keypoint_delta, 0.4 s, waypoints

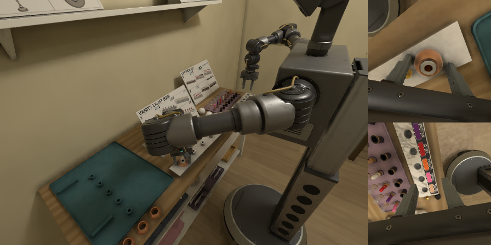R 430 541 1137, 0 100 0, 79 0 -61, 45. L -58 686 588, 0 100 0, -99 0 -11, 65. Base. Camera 722, -4 59 81, 100 7 0

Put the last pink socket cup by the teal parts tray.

R500500500 L500500499505500501496500500 B500500500
